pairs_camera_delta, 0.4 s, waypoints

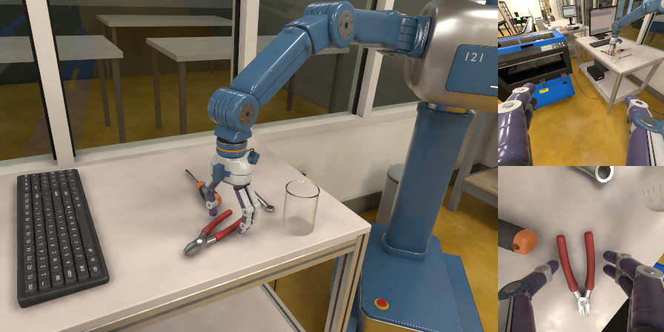R -43 108 790, -6 91 42, 80 30 -53, 66, tips 0 -42 146, 12 41 147, -12 41 147. L 786 -23 478, -92 39 6, -8 -33 94, 126, tips 0 75 145, 12 -74 147, -12 -74 147. Camera 477, 5 -89 -45

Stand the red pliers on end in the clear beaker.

R: position x=-5 y=+9 z=+7 rotation rx=+0.1 ry=-3.0 rz=-1.9 grip=-1 thumb thumb_x=+0 thumb_y=+0 thumb_z=+0 index index_x=+0 index_y=+1 index_z=+0 middle middle_x=+0 middle_y=+0 middle_z=+0 | L: position x=+0 y=+0 z=+0
